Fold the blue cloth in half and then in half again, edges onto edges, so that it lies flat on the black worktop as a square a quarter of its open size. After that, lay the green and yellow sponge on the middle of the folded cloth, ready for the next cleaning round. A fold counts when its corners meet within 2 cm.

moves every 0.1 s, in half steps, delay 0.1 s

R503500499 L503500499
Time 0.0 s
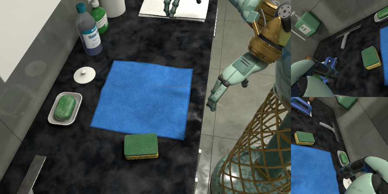C553 R520615413500600500416500446081t513490603i518589604m503590605e549617453 L539623342500600500584500554081t513510603i518411604m503411605e594573310

Rm500499500
Ri498500500m500484499
R505498499i496500500m500463488
Ri496500500m501453468
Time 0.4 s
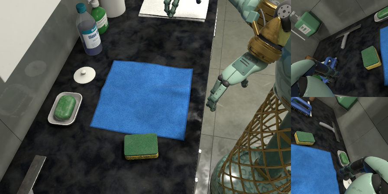C553 R519615413500600500416500446081t513490603i517589604m503580605e549617453 L539623342500600500584500554081t513510603i518411604m503411605e594573310

Ri497500500m502464463 L505500499
Rm501484473
Rm501496488
Rm500499494
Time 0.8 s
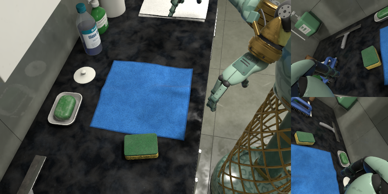C553 R520615413500600500416500446061t513490603i513589604m505537568e548617453 L539623342500600500584500554081t513510603i518411604m503411605e594573310

Rm500500496
R501508494500496500500m500500497
R496520486498488499500
R491540476498476496500
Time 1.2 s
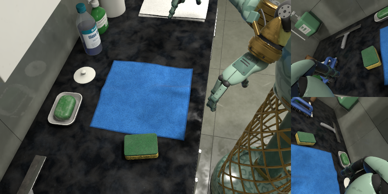C553 R519616412501600500417500444061t513489603i513589604m505537563e549617453 L539623342500600500584500554081t513510603i518411604m503411605e594573310

R485558466495466493500
R481572457493458491500 L503500499
R478582450493452491500
R476588449492450493500
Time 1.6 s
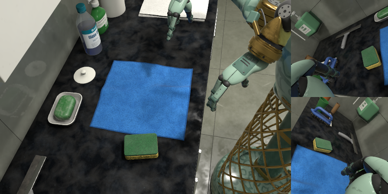C553 R515630404507600497435502424061t513489603i513589604m505537562e553620455 L539623343500600500584500554081t513510603i518411604m503411605e594573310

R476588449492450493500
R477588447493450491500
R477588447493450491500
R479580453492454493500
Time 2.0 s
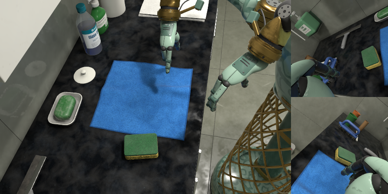C553 R510649393515599497468502405061t513489603i513589604m505537562e549620453 L539623342500600500584500554081t513510603i518411604m503411605e594573310

R481566461494460494500
R488548470495472497500
R495530481498482499500
R501516491500490500500
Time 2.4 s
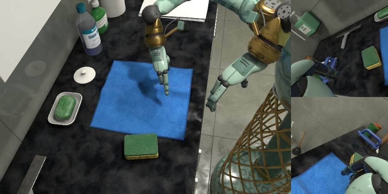C553 R506662386520598497493498400061t513489603i513589604m505537562e538619446 L539623342500600500584500554081t513510603i518411604m503411605e594573310

hold
hold
hold
hold
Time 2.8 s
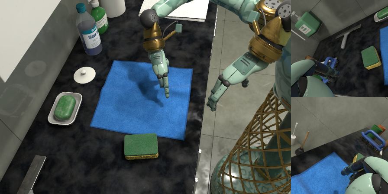C553 R506663385521598498496498400061t513489603i513589604m505537562e536619444 L539623343500600500584500554081t513510603i518411604m503411605e594573310

hold
R504498498
R506498497
hold
hold
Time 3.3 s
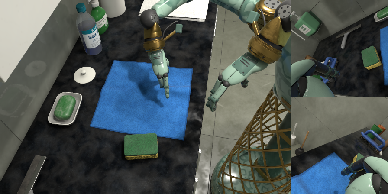C553 R506663385521598498496499400061t513489603i513589604m505537562e536619444 L539623342500600500584500554081t513510603i518411604m503411605e594573310

R503502499
R499518497
R497536494500502500500
R497542494
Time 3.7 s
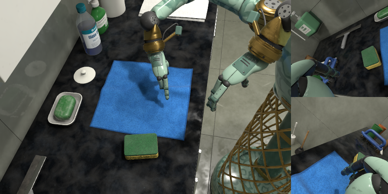C553 R506666384521598498496498400061t513489603i513589604m505537562e536619444 L539623342500600500584500554081t513510603i518411604m503411605e594573310

R499540495
R502536497
R505530499
R512522500
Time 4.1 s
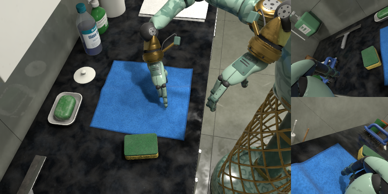C553 R505675383521598498495499400061t513489603i513589604m505537562e534620442 L539623342500600500584500554081t513510603i518411604m503411605e594573310

R519514499
R534508497
R550506497
R564504498t501503501
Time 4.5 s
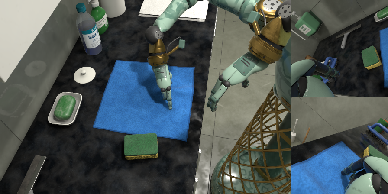C553 R509677383520598498496499400064t512487602i513590604m505537562e536620443 L539623342500600500584500554081t513510603i518411604m503411605e594573310

R569504497
R571504498t502504502
R571504498t502505502
R565504496
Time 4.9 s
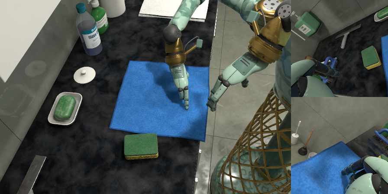C553 R523677383520598498495499400064t512487602i513590604m505537562e542621449 L539623343500600500584500554081t513510603i518411604m503411605e594573310

R553504496t502506502
R539502497t502506502i500498501
R526498499t502506502
R514490499
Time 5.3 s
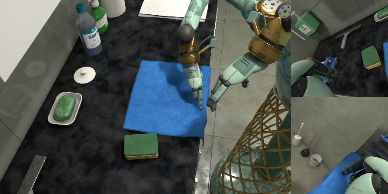C553 R532677382520598498496499400061t513490603i513589604m505537562e547621452 L539623342500600500584500554081t513510603i518411604m503411605e594573310

R508478498
R504462498t501500500i500501500
R504450498t499497499
R504450500
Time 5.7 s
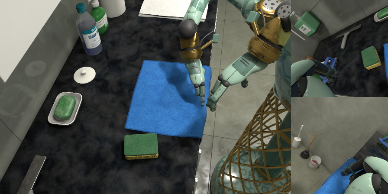C553 R533671382521598498495499400057t514493604i513588604m505537562e549621453 L539623342500600500584500554081t513510603i518411604m503411605e594573310

R504458500t499497499
R503476499
hold
hold
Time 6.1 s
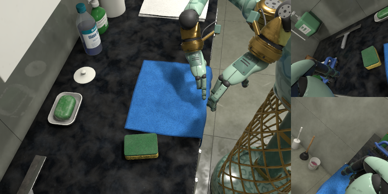C553 R533663382521598498495498400060t513490603i513589604m505537562e550620454 L539623342500600500584500554081t513510603i518411604m503411605e594573310

hold
hold
hold
hold
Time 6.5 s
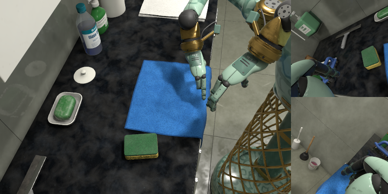C553 R533663382521598498495498400061t513489603i513589604m505537562e550620454 L539623342500600500584500554081t513510603i518411604m503411605e594573310

hold
hold
hold
hold
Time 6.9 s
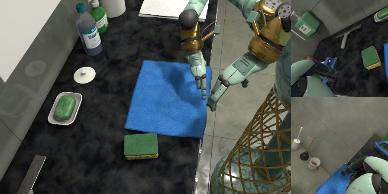C553 R533663382521598498495498400061t513489603i513589604m505537562e550620454 L539623342500600500584500554081t513510603i518411604m503411605e594573310

hold
hold
hold
hold
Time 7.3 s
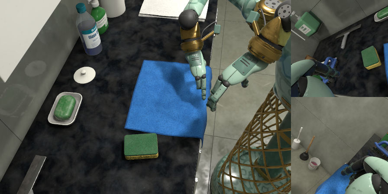C553 R533663382521598498495498400061t513489603i513589604m505537562e550620454 L539623342500600500584500554081t513510603i518411604m503411605e594573310

hold
hold
hold
hold
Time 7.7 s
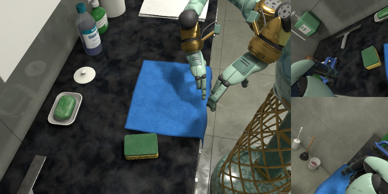C553 R533663382521598498495498400061t513489603i513589604m505537562e550620454 L539623342500600500584500554081t513510603i518411604m503411605e594573310

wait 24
Li499500500m500510501
Li497500500m500537490
Li496500500m501549470
Li496500500m502537462
Lm502517470
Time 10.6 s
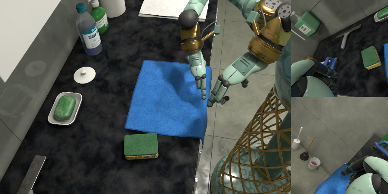C553 R533663382521598498495498400061t513489603i513589604m505537562e550620454 L539623342500600500584500554065t513510603i515411604m504454587e594573310

Lm501505486
Lm500502494
Lm500501496
Lm500500497
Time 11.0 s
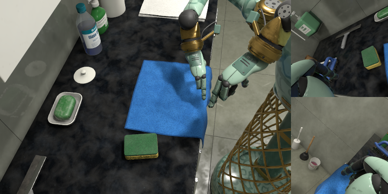C553 R533664382521598498495498400061t513489603i513589604m505537562e550620454 L539623342500600500584500554060t513511603i513412604m505463565e594573310

hold
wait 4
R501498505499494502500t500508501i500492501 L497506501500504500500t500496501i500504501
R500496512497484505500t500516501i500484501 L492514502500510500500t500488501i500512501
R495494520493472508500t500515501i500485501 L485522505500514500500t500488501i500512501
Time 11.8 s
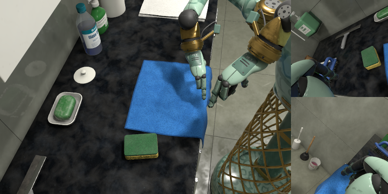C553 R533663383520598498497498400058t513491604i513587604m505537562e550620454 L539623343500600500585500553059t513510603i513414605m505463562e594574310

R493492528492462509500t500512500i500487500e501496503 L477528507500518500500t500487500i500509499
R492492537493454512500i500494500e497496501 L470536508500524500500t500489500i500508499
R489490542491448516500t500506500i500495500e496496500 L464542509502528501500t500496500i500500499
R488488544489444515500t500505500i500496500 L463546511501530503500t500488499i500511499m500500499
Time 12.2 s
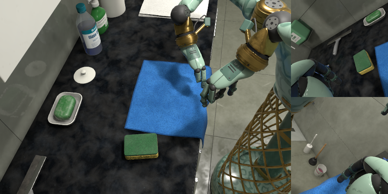C553 R531662389514599497524493403033t513508604i513569605m505537562e550620454 L533629344501600500591500541036t513494605i513428605m505463562e589577309

R488488544489444515500i500497500 L461548512501532503500t500498500i500504500m499500500
R490490545491444516500t500504500i500495500 L458548512500532500500t500497500i500504500m500500501
R490490545491444516500t501517497i502482496m500500498 L460548513500532500500t501489499i501512499m500500499
R488490544491444516500t500505499i500494499m500500499 L461548512501532503500t502474494i503526494m501500497
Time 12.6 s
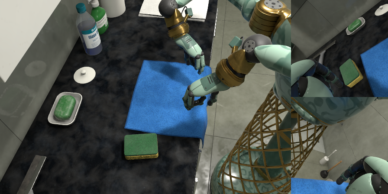C553 R527660399505600492562491422026t513512605i513565605m505537562e549620453 L524640347501600500598499518027t513488604i513434605m505463562e583585308

R488490544491446516500t499497500i499506500m500500501 L461548512501532503500t500501500i500498500m501500500
R489490542491446516500i499511502m500500501 L463544511502528501500m500500501
R490490541492448514500 L470538508500524500500
R493492535493458512500 L477530507499520502500i499494501
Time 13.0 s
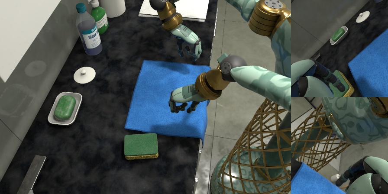C553 R524657408499599485589494454022t513516604i513563605m505537562e547620452 L514650350500600500600500495016t513481604i514441605m506464562e576595308

R495494527494468510500 L483522506501516503500
R497496517496478507500 L489514503502512501500
R499496509500486504500 L496510502
L500504500500502500500
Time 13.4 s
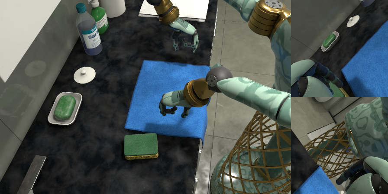C553 R522656414496598479598499478025t512513604i513565605m505537562e546619452 L509655351500600500598500482026t513487604i513434606m505463562e574601309

hold
hold
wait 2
L505500499
L508500498
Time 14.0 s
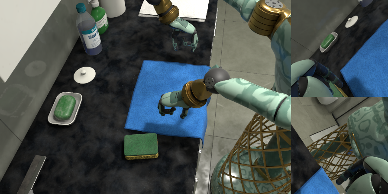C553 R521656415496598480598500481025t512513604i513565605m505537562e546619451 L509656351500600500598500481026t513487604i513434606m505463562e573602310

hold
L507500500
hold
hold
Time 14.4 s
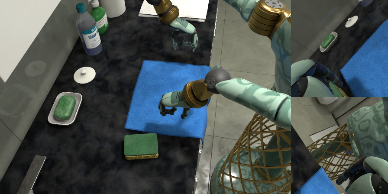C553 R521656415496598480598500481025t512513604i513565605m505537562e546619451 L509656351500600500598500482026t513487604i513434606m505463562e573602309

R503518499 L504516500
R503536499 L504536500
R503554499 L502554501
R503562499 L502564501
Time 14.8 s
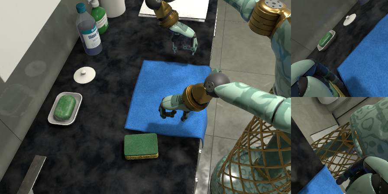C553 R521661415496598480598500481025t512513604i513565605m505537562e546620451 L509661351500600500598500481026t513487604i513434606m505463562e573603310

R503558499 L503560499
R503548499 L504548500
R503538499 L505538499
R504528500 L505530499499502502500
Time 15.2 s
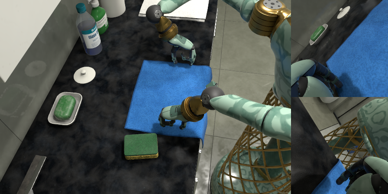C553 R521673415496598480598500481025t512513604i513565605m505537562e545620451 L509673352500600500598500481026t513487604i513434606m505463562e571610311

R504514500 L505516499
R504504498 L505504499500500500500
hold
hold
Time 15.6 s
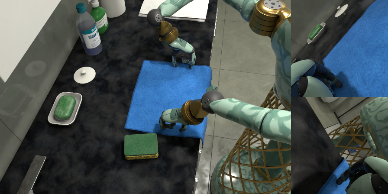C553 R521676415496598480598500481025t512513604i513565605m505537562e545620451 L509676351500600500598500481026t513487604i513434606m505463562e570612311

Rt501505500i500496500 Lt499496500i500505500
R503502499i500495500 Lt500495500
Rt500505500 Lt500495500i500506500
Rt500504500i500495500 Lt500495500i500506500
Rt500504500i500495500 L503504499i500506500
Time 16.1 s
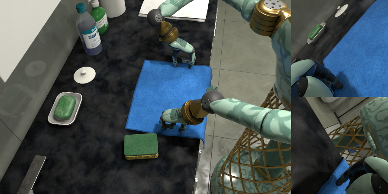C553 R521676415496598479598500481020t512516604i513562605m505537562e545620451 L509676351500600500598500481021t513484604i512437606m505463562e570612311

Rt500504500i500495500 Lt500496500i500506500
Ri500495500 Lt500496500i500507500
Rt500504500i500494500 Lt500496500i501507500
Rt501504500i501494500 Lt500495500i501508500
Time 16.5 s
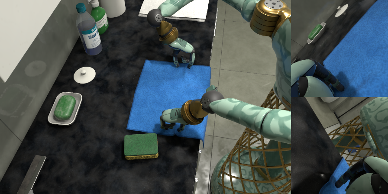C553 R521676415496598479598500481015t512520604i512559606m505537562e545620451 L509676352500600500598500481015t513480605i512443606m505463562e570612312

Rt501504500i501493500 Lt500495500i501508499
Rt501505500i501493500 Lt500495500i501508499
Ri501493499 Lt500495500i501507500
Rt501504500i501492499 Lt500495500i501505500
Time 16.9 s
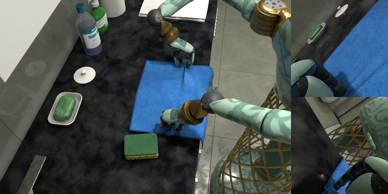C553 R521676415496598479598500481009t512524604i513553606m505537562e545620451 L509676351500600500598500481006t513476605i513451606m505463562e570612312

Rt500505500i501493500 Lt500494500i501507499
Lt500494500i501508498
Rt500505500i501493499 Lt500493499
Rt500506500i501492498 Lt500494498
